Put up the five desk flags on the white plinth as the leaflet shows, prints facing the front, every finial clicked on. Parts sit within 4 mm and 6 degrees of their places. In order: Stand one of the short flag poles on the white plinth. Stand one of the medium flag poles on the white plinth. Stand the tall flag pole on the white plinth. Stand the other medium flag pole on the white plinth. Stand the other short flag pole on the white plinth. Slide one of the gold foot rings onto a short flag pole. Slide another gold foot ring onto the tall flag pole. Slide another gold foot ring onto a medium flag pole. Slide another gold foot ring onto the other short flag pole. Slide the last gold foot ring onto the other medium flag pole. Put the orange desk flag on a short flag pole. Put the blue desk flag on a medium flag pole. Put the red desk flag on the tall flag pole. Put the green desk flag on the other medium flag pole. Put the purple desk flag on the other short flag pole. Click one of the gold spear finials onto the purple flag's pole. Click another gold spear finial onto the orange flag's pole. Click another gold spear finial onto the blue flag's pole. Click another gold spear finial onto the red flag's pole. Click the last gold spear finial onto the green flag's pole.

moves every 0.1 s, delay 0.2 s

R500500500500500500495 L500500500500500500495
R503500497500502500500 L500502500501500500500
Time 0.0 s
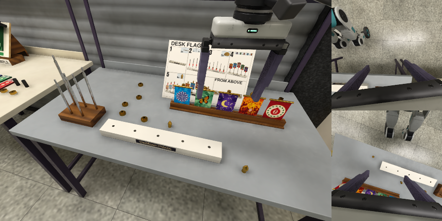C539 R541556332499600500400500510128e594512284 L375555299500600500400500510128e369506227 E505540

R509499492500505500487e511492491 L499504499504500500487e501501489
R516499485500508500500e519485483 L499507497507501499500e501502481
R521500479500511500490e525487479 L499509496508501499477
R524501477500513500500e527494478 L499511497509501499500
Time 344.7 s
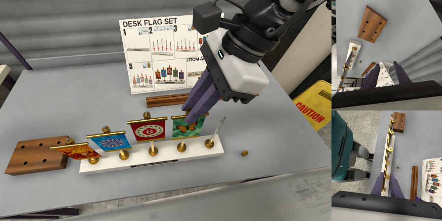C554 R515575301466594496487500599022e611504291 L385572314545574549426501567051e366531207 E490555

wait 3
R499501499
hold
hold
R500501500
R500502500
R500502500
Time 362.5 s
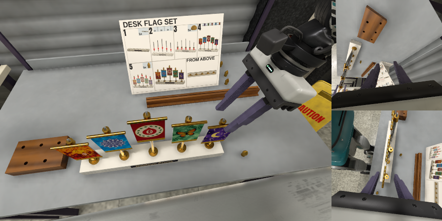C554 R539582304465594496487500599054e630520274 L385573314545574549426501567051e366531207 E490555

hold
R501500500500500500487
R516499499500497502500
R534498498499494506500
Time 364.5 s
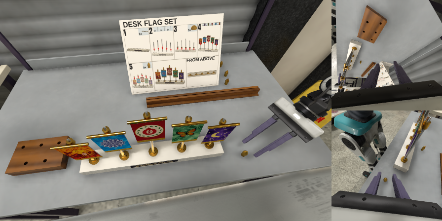C554 R571622298441576472457500590041e637534256 L385573314545574549426501567051e366531207 E490555

hold
hold
hold
R500502500
R499504500
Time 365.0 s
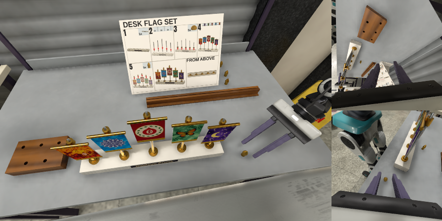C554 R571623298442576473457499590041e637534257 L385573314545574549426501567051e366531207 E490555

R499505499
R500505499
R500505499
R500506499
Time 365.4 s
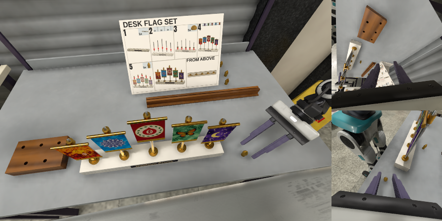C554 R571625298442576473457499590041e637534258 L385573314545574549426501567051e366531207 E490555

R500506500
R500506500
R500506500
R500505500
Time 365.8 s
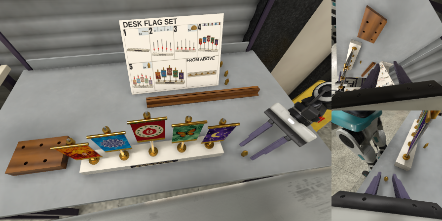C554 R571627298442576473457499590041e636534259 L385573314545574549426501567051e366531207 E490555

R500505500
R500506500
R500506500
R500505501
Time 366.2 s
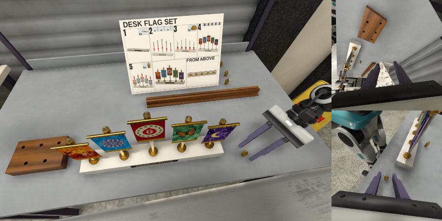C554 R571630297442576473457499590041e636534261 L385573314545574549426501567051e366531207 E490555

R500505501
R500505500
R500505499e499504500
R500503499
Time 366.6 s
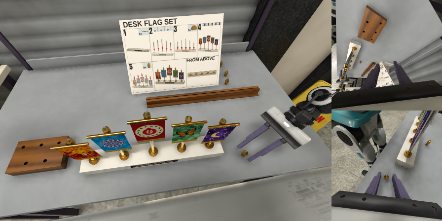C554 R571632298442576473457499590041e636535262 L385573314545574549426501567051e366531207 E490555

hold
hold
hold
R500500500500500500460
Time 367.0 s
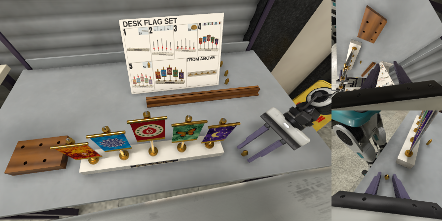C554 R571633297442576473457499590041e635535262 L385572314545574549426501567051e366531207 E490555

hold
hold
hold
hold
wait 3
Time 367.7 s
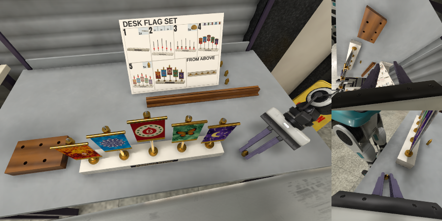C554 R571633297442576473457499590017e635535262 L385572314545574549426501567051e366531207 E490555

R500496500
R500491500
R500484500
R501481499
R501487500
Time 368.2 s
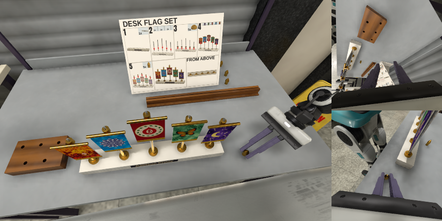C554 R571631297442577473457499590017e636535261 L385572314545574549426501567051e366531207 E490555

hold
hold
hold
R498480499
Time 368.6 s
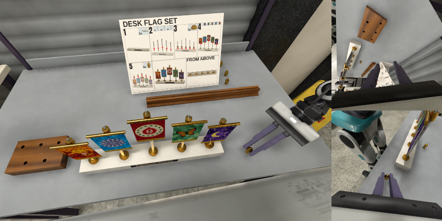C554 R571625298442577473457499590017e637534258 L385572314545574549426501567051e366531207 E490555

R495460500
R495453500
R495454500
R492455502
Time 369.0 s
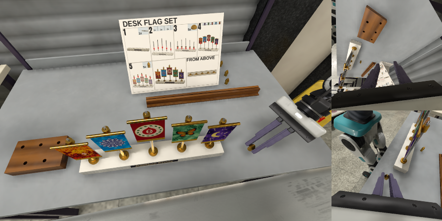C554 R570617298442577473457499590017e638534253 L385572314545574549426501567051e366531207 E490555

R488456503
R484458504
R481460504
R478460504
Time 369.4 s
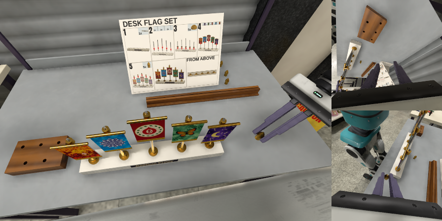C554 R567597298442577473457499590017e638533250 L385572314545574549426501567051e366531207 E490555

R475460504
R472464504
R468471505
R462483505499500501500
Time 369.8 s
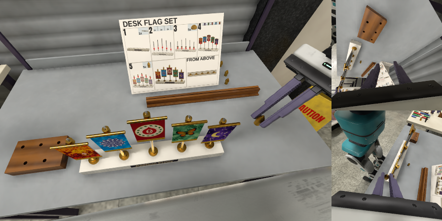C554 R557579300442577473457499590017e637531256 L385572314545574549426501567051e366531207 E490555

R460495505
R474509503e493494516
R492519501
R500519500
